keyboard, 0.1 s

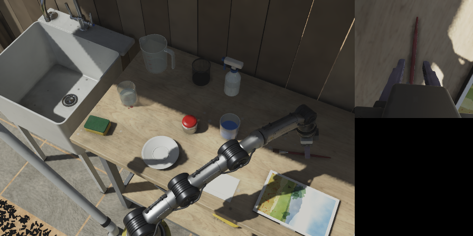R 440 1255 672, 26 97 -5, -17 0 -99, 33. Camera 1293, -4 83 56, 100 5 0

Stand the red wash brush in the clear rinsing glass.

> d1 f2
